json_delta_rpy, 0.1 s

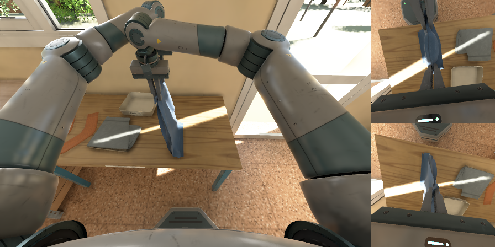R 596 128 380, 14 0 -99, -2 100 0, 8. L 734 128 391, -14 0 -99, -1 100 0, 5. Base. Head 0 49. Camera 136 2 729, 65 0 -76, 0 -100 0

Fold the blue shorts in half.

{"right": {"position": {"x": -0.7, "y": -4.0, "z": 8.0}, "rotation": {"roll": 0.0, "pitch": 0.0, "yaw": -0.5}, "grip": 0.04}, "left": {"position": {"x": -1.0, "y": -5.1, "z": 8.3}, "grip": 0.00}}
